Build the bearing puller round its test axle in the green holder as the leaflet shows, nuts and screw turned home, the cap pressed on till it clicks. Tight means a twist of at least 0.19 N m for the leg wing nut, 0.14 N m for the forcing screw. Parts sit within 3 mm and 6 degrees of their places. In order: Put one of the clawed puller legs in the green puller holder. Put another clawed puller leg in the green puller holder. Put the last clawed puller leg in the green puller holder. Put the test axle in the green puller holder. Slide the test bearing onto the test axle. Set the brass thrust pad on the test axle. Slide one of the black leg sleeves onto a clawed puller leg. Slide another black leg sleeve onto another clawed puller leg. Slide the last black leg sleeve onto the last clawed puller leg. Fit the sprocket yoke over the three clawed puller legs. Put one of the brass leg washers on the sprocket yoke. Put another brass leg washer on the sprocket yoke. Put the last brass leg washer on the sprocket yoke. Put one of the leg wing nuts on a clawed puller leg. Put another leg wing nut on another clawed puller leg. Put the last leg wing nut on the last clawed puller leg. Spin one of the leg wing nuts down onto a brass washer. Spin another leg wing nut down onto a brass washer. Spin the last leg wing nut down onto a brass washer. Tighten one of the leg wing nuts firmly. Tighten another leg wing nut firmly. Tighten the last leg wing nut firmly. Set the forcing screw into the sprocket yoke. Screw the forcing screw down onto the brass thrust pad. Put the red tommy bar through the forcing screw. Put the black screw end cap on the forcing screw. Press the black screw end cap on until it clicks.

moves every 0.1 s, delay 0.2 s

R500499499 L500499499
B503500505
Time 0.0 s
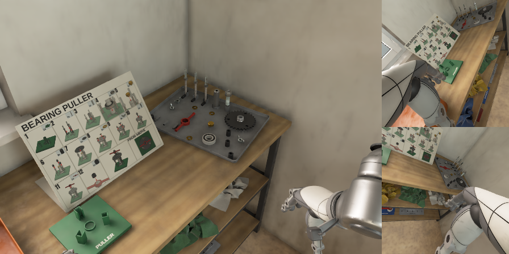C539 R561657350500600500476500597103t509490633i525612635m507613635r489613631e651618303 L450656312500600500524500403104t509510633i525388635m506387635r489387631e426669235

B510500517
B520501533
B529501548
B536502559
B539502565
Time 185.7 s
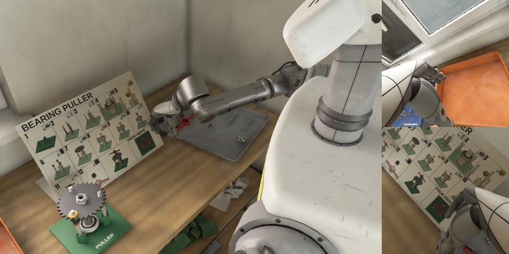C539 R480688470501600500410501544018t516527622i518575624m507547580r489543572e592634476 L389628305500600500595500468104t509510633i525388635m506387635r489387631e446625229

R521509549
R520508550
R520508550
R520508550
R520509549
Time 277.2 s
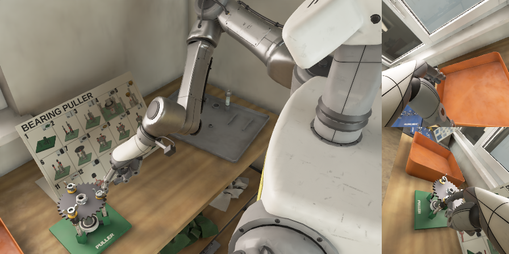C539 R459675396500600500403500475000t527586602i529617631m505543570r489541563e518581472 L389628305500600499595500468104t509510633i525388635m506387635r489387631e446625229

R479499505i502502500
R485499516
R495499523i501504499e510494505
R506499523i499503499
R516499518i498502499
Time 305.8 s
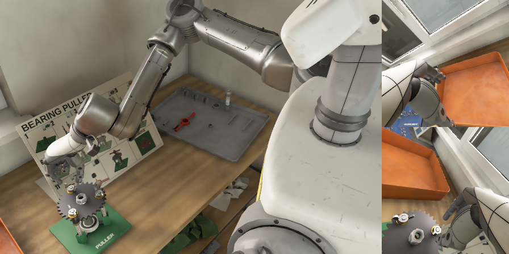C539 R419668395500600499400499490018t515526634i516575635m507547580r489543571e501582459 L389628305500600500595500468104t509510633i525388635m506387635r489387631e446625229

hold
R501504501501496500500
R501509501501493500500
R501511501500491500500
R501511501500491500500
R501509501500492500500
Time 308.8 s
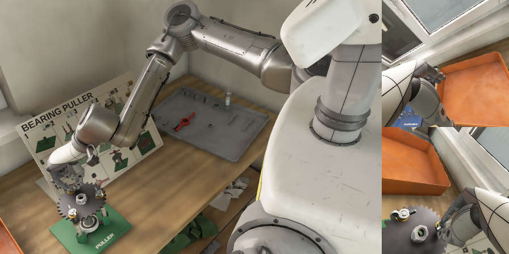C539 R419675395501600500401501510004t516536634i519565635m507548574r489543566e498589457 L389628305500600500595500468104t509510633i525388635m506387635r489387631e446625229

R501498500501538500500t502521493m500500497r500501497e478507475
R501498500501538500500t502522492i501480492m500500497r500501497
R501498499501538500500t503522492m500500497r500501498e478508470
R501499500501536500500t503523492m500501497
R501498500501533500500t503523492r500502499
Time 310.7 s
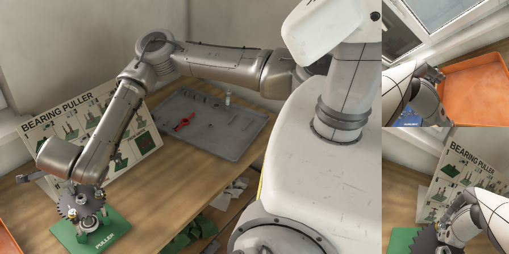C539 R419675395501600500468500595008t516532635i520565635m507549568r489547560e483596435 L389628305500600500595500468104t509510633i525388635m506387635r489387631e446624229

R503478500500494500500t499495499i497510500m500499506r500499506
R505485500500488500500i498507500m500500506r500499506
R507491500500484500500t500499500i499502500m500500507r500499506
R510494499499483500500t500501500m499500506r500498505
R511496498499483500500m499500502e509492514
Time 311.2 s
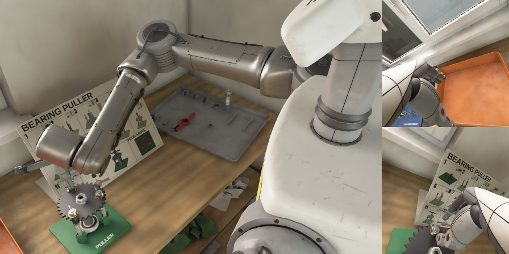C539 R420666395500600500457500590020t514525634i517575635m507548574r489545566e485590440 L389628305500600500595500468104t509510633i525388635m506387635r489387631e446624229

R511498498500483500500m500500502r500499502e509493514
R512499498500483500500i499500500m500500502e510496515
R512499498499483500500m500500502e511498515
R511500499499482500500m500500501e512497516
R512501499500482500500
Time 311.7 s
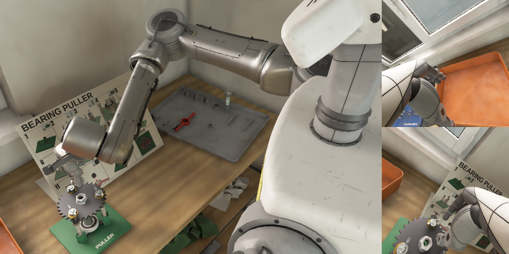C539 R425665394500600500430500571018t515527634i516575635m507547579r489543571e491587448 L389628305500600500595500468104t509510633i525388635m506387635r489387631e446624229

R511500498500483500500
R511501498499483500500
R512502499499483500500
R512502499499483500500e512498512
R511501499499483500500
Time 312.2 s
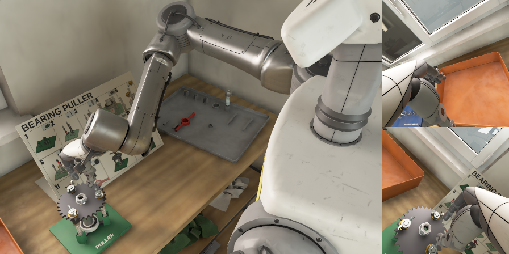C539 R431666392500600501410500544018t515527634i516575635m507547580r489543571e497586456 L389628305500600500595500468104t509510633i525388635m506387635r489387631e446625229

R511501498499483500500
R511502498499483500500
R511502498500483500500
R511502499500483500500
R511502499499484500500e511497509
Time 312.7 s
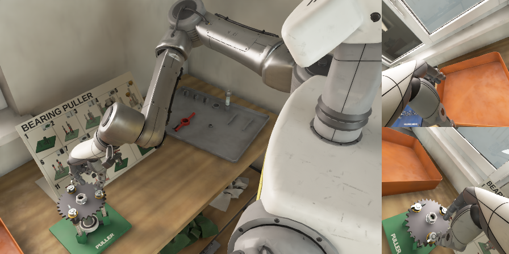C539 R436667391500600500401500512018t515527634i516575635m507547580r489543571e504586462 L389628305500600500595500468104t509510633i525388635m506387635r489387631e446625229

R507501500499490500500
hold
hold
hold
R502504500499503501500
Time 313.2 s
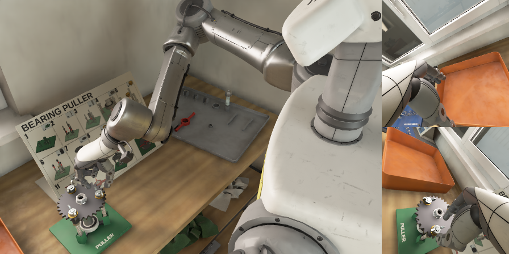C539 R439668391500600500400500493018t515527634i516575635m507547580r489543571e507585465 L389628305500600500595500468104t509510633i525388635m506387635r489387631e446624229

R502509500499506501500
R501512501500507500500
R501512500500507500500
R502510500500506500500
R502507500500505500500
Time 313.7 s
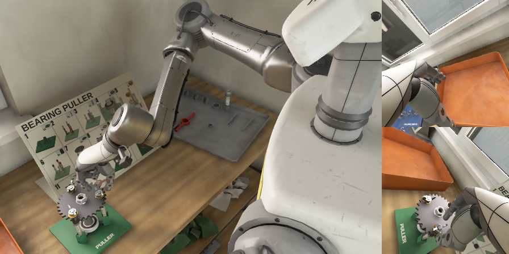C539 R439672391500600499400500502018t515527634i516575635m507547580r489543571e505591464 L389628305500600500595500468104t509510633i525388635m506387635r489387631e446624229

R501504500
hold
hold
hold
Rt500503500i500496500
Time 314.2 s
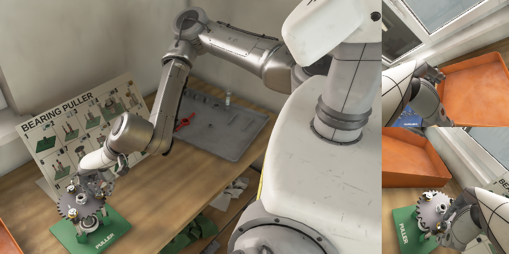C539 R439675391500600499400500507018t515527634i516575635m507547580r489543571e505593463 L389628305500600500595500468104t509510633i525388635m506387635r489387631e446624229

Rt501506500i500493500
Rt502509500i501490500
Rt501509500i500494500
Rt500503500i500494500
Ri501495499
Rt500509497i502487496m500500498r500500498
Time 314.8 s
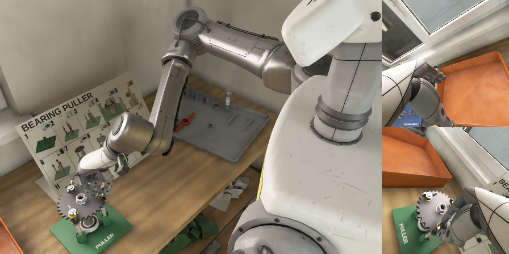C539 R439675390500600499400500507006t516534634i516567636m507547580r489543571e505593463 L389628305500600500595500468104t509510633i525388635m506387635r489387631e446624229

Rt502518494i504480492m500500496r500500497
R502499500500508501500t502521492i504478491r500500497
R502499500500523501500t502522492i504477491m500500497r500500497e485506486
R502499500500533500500t502521492m500500497r500500497
R502499499501535500500t502521493m500500497r500500497
R502499499501536500500t502521492m500500497r500501497e477513474
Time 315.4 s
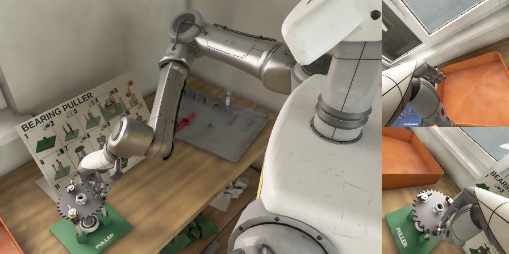C539 R439675391499600499407500536003t516536634i519564636m507547575r489544566e500596459 L389628305500600500595500468104t509510633i525388635m506387635r489387631e446624229

R501499499500536500500t502521493m500500497r500501497
R501499499500536500500t502521492m500500497r500501497
R501499499501537499500t503521492i501479491m500500497r500501497e481512473
R501499499501536499500t503521493m500501497e478495470
R501499499501534500500e479478472
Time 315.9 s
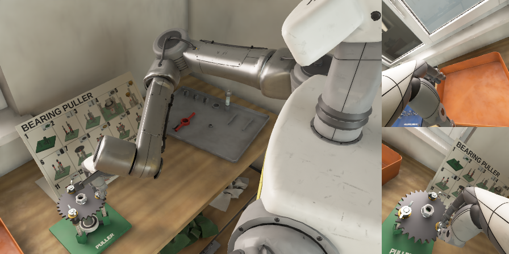C539 R440675391499600499450500586004t516535634i520564635m507547570r489545562e490603446 L389628305500600499595500468104t509510633i525388635m506387635r489387631e446624229

R501499499501530500500r500501499e481475473
R501499499500525500500e486481478
R501498499500517500500e491489485
hold
R501499500500503499500
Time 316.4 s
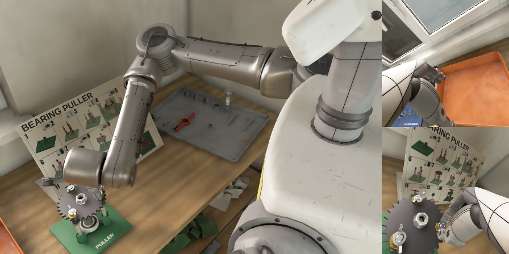C539 R440675391499600500495500600004t516535634i519563635m507548568r489546560e483593435 L389628305500600500595500468104t509510633i525388635m506387635r489387631e446624229

Ri501480492
R501499499
R501498499t502511497i501490497
Rt500501500i501500500
Rt500500499i501501500
Rt500499500
